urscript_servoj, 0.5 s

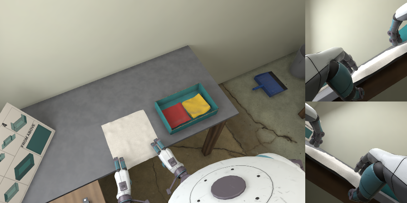R joints 23 39 -61 115 -73 -61 99, 522 -76 736, 76 4 -64, 64 2 76, 58, tips 21 20 153, 30 97 155, 6 99 154. L joints 39 53 -77 115 -71 -58 113, 539 126 737, 74 -17 -65, -64 15 -76, 59, tips 22 -19 153, 30 -98 154, 6 -99 154. Torso joints 483. Base. Camera 112 144 2007, 46 -24 -85, -51 -86 -4
servoj([0.3957, 0.6810, -1.0593, 2.0126, -1.2825, -1.0578, 1.7353]) # right
rq_move(131) # right
set_thumb([0.021, 0.020, 0.153]) # right
set_index([0.030, 0.097, 0.155]) # right
set_middle([0.006, 0.099, 0.154]) # right
servoj([0.6793, 0.9226, -1.3461, 2.0149, -1.2383, -1.0095, 1.9768]) # left
rq_move(128) # left
set_thumb([0.022, -0.019, 0.153]) # left
set_index([0.030, -0.098, 0.154]) # left
set_middle([0.006, -0.099, 0.154]) # left
set_torso([0.483])
set_base([0.000, 0.000, 0.0000])

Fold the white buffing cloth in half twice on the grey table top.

servoj([0.3980, 0.6899, -1.0681, 2.0324, -1.2762, -1.0709, 1.7247]) # right
rq_move(163) # right
set_thumb([0.022, 0.026, 0.153]) # right
set_index([0.030, 0.088, 0.155]) # right
set_middle([0.006, 0.089, 0.154]) # right
servoj([0.6911, 0.9356, -1.3625, 2.0352, -1.2310, -1.0227, 1.9714]) # left
rq_move(161) # left
set_thumb([0.022, -0.025, 0.153]) # left
set_index([0.030, -0.088, 0.154]) # left
set_middle([0.006, -0.089, 0.154]) # left
